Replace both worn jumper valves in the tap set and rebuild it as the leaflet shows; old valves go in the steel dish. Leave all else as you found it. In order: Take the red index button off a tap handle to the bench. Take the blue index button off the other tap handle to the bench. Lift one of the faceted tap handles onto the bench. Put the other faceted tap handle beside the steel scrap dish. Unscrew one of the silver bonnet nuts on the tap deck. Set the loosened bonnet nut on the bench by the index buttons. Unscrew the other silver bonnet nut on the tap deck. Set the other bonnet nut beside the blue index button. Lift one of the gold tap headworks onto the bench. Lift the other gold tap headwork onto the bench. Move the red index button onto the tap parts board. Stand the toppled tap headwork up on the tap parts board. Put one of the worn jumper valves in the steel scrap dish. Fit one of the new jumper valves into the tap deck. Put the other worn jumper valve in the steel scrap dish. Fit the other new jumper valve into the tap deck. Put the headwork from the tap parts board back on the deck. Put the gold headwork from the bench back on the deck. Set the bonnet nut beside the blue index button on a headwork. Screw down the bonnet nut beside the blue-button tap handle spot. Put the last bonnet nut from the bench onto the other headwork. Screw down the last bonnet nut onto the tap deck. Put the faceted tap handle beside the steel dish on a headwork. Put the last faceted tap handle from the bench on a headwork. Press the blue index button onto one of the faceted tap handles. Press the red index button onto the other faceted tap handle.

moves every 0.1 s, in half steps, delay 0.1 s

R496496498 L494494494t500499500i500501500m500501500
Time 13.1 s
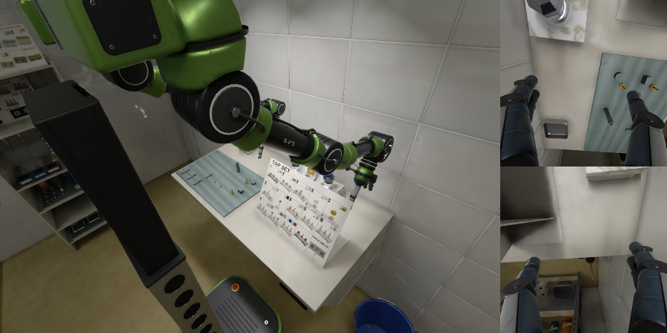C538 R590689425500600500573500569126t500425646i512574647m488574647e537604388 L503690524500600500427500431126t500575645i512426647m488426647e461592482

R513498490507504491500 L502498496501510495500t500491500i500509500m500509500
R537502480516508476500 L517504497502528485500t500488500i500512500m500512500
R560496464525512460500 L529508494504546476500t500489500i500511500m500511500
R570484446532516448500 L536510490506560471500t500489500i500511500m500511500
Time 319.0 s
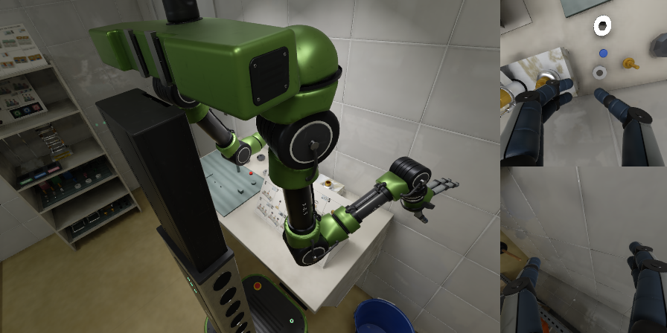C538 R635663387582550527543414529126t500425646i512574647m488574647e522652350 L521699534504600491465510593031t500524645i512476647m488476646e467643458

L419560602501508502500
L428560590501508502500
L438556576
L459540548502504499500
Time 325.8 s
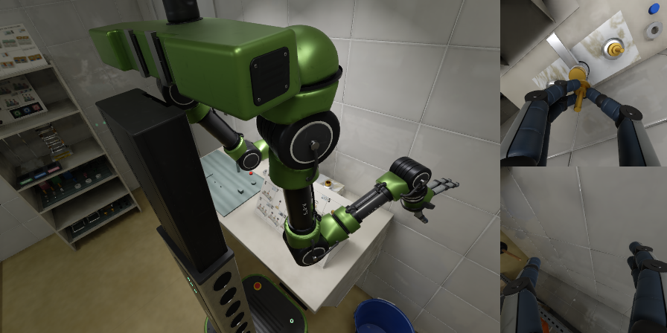C538 R635663387582550527543414529126t500425646i512574647m488574647e521652350 L555684497500600491497509600007t500512644i512487646m488488645e478642448

L588536389499514498500
L579558399499512498500
L563572418499510498500
L542578445
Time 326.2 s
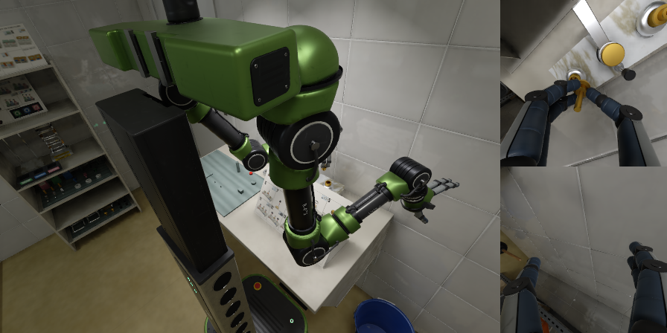C538 R635663387582550527543414529126t500425646i512574647m488574647e521652350 L569690480499600491504509599007t500512644i512487646m488488645e485639443

L521564469
hold
hold
hold
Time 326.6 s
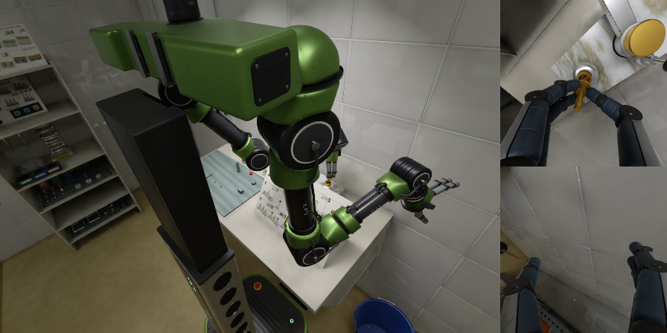C538 R635663387582550527543414529126t500425646i512574647m488574647e522652350 L573700475499600490506510599007t500512644i512487646m488488645e489637441

L497500499
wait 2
L496500500501500502500
L492502502502500503500
hold
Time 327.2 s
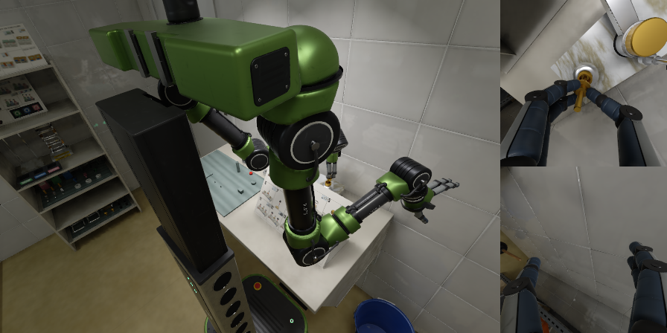C538 R635663387582550527543414529126t500425646i512574647m488574647e521652350 L573700474499600490506510599007t500512644i512487646m488488645e489637441

L494502501
L496502500
L497506499
L497508499
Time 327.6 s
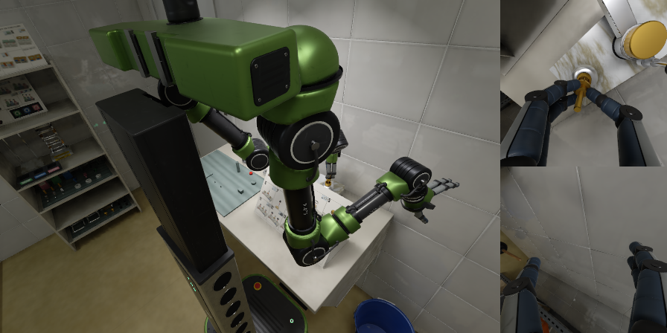C538 R635663387582550527543414529126t500425646i512574647m488574647e522652350 L573701475498600491506509599007t500512644i512487646m488488645e489637441

L497508499
hold
hold
hold
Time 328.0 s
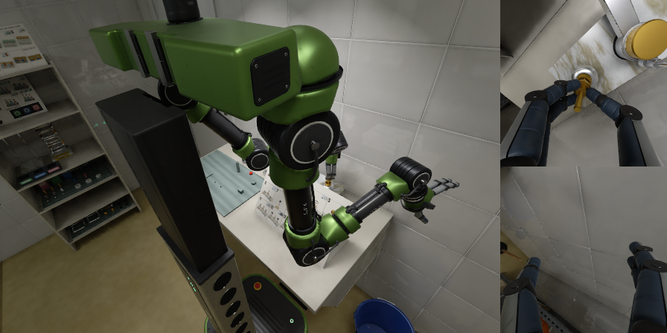C538 R635663387582550527543414529126t500425646i512574647m488574647e522652350 L573702475498600491506509599007t500512644i512487646m488488645e489637441

hold
L498506501
L498514501
L498522501
L497524499
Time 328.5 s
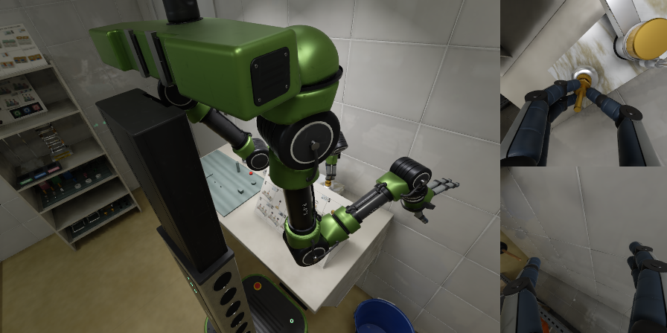C538 R635663387582550527543414529126t500425646i512574647m488574647e521652350 L573703475498600491506509599007t500512644i512487646m488488645e489637441

L497522499
L496518500
L497512499
L496506500
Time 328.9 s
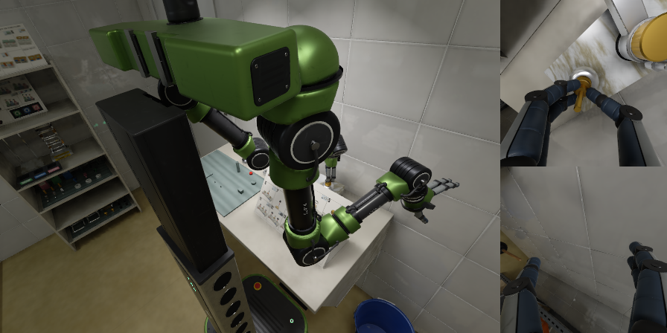C538 R635663387582550527543414529126t500425646i512574647m488574647e521652350 L573707475498600491506509599007t500512644i512487646m488488645e490636441

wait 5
L496500500
Li500511495m500506498
hold
hold
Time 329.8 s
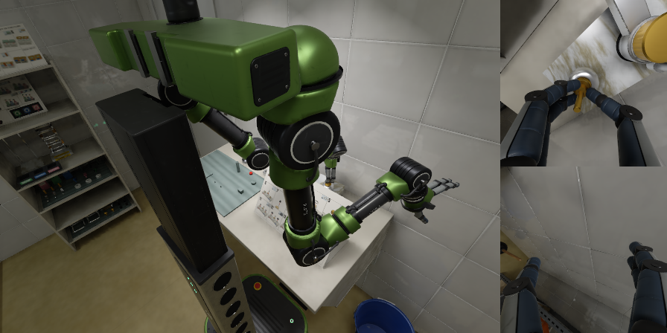C538 R635663387582550527543414529126t500425646i512574647m488574647e522652350 L573708475498600491506509599007t500512644i512487646m488488646e490636441

Lt500495498i500505498m500503499
Lt500501500i500500501m500501500
L497498502t500502500i500498500m500499500
Lt500503500i500497500m500497500
L497498502t500503500i500496500m500496500
L497494499t500509500i500492500m500491500
L496474500t500517501i500482500m500481500
L491452505t500519501i500482500m500478500
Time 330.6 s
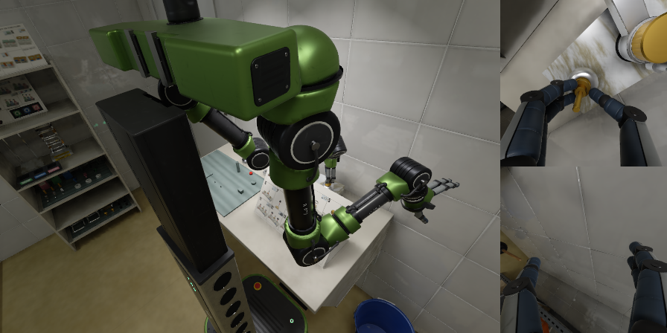C538 R635663387582550527543414529126t500425646i512574647m488574647e522652350 L572708475498600491505509599020t500519644i512481646m488481646e490636441

L478426522i500487500m500486500
L465408542t500508500m500494500
L444410566500498500500
L430420586
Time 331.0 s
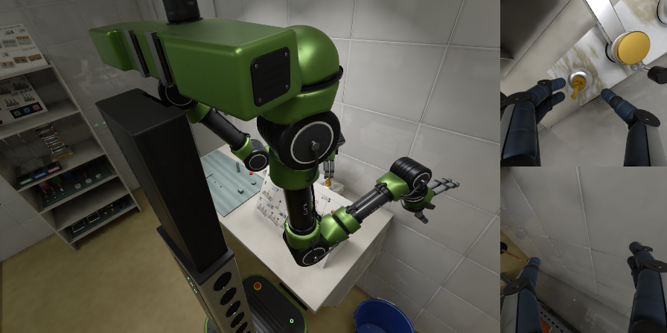C538 R635663387582550527543414529126t500425646i512574647m488574647e521652350 L570697479498600491506509599053t500535645i512466646m488465646e487638441

L420440599500496500500
L413458608
L411476612500496500500
L407490614502496499500
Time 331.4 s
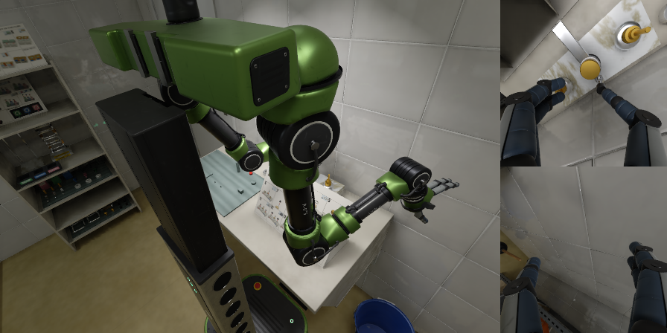C538 R635663387582550527543414529126t500425646i512574647m488574647e522652350 L558688494498600491504509600054t500536645i512465646m488465646e480641445

L407502614502494499500
L409514613
L411526612500494500500
L411538609
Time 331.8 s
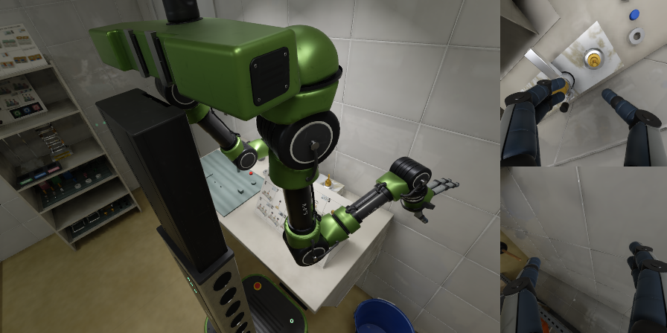C538 R635663387582550527543414529126t500425646i512574647m488574647e522652350 L544688512499600491501509600054t500536645i512465646m488465646e474643450

L414550605502494499500
L416560601
L422576596502496499500
L429588587
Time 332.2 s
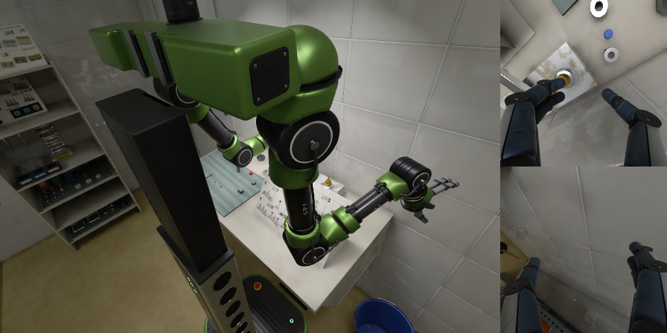C538 R635663387582550527543414529126t500425646i512574647m488574647e522652350 L531696528500600491499509600054t500536645i512465646m488465646e469643455

L439604574502498499500
L452614559502498499500
L467614538
L480604521
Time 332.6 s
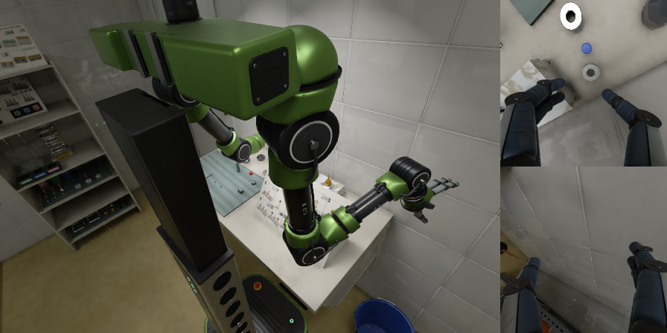C538 R635663387582550527543414529126t500425646i512574647m488574647e522652350 L522712540500600491498509600054t500536645i512465646m488465646e467642461

L489572509
hold
hold
hold
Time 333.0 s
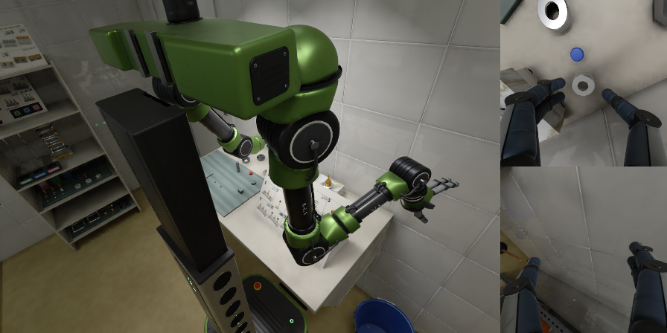C538 R635663387582550527543414529126t500425646i512574647m488574647e521652350 L520724542500600491497509600054t500536645i512465646m488465646e469639465

hold
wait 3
L501498497
hold
hold
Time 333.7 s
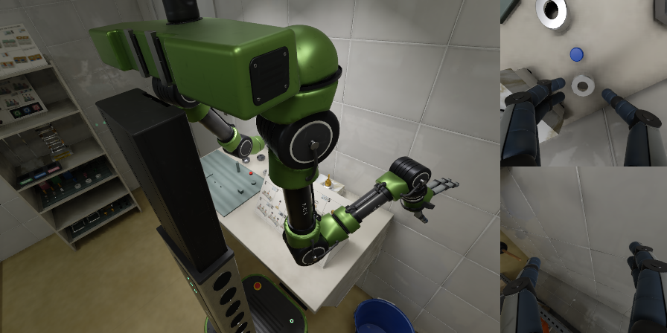C538 R635663387582550527543414529126t500425646i512574647m488574647e521652350 L520724542500600492497508600054t500536645i512465646m488465646e469639465

hold
hold
L501516497
L502532496
L503542498
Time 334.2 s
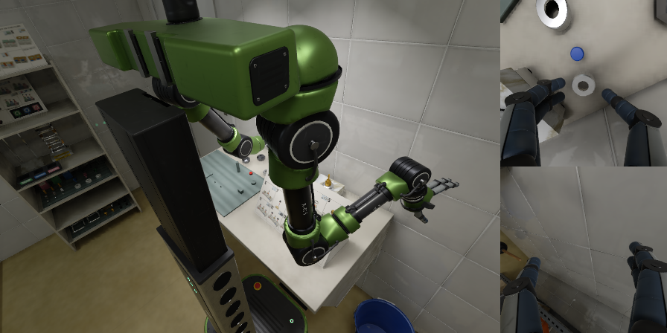C538 R635663387582550527543414529126t500425646i512574647m488574647e521652350 L521724541500600492497508600054t500536645i512465646m488465646e469639465

L502540499499498498500
L500526500
hold
hold
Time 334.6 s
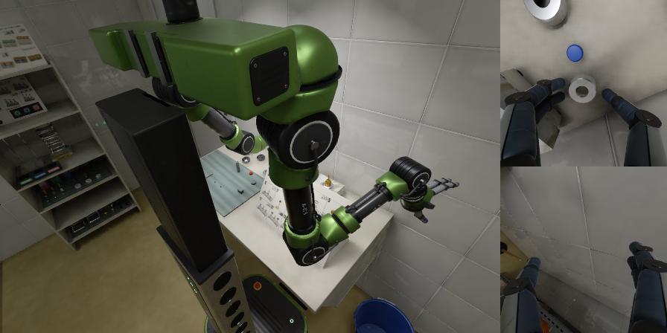C538 R635663387582550527543414529126t500425646i512574647m488574647e522652350 L521731541500600491497509600054t500536645i512465646m488465646e472637468

hold
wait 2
Lt500496500i500504500m500504500
Lt500495500i500505500
Lm500504500
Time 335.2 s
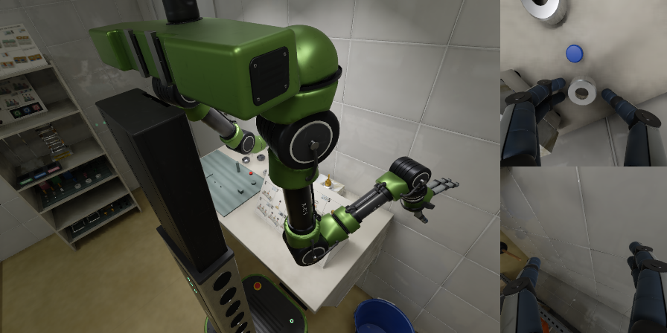C538 R635663387582550527543414529126t500425646i512574647m488574647e521652350 L521731541501600491496509600051t500535645i512467646m488466646e472637468

Lt500495500i500505500m500504500
Lt500495500i500505500m500504500
Li500505500m500504500
Lt500496500i500505500m500504500
Lt500496500i500499500m500504500
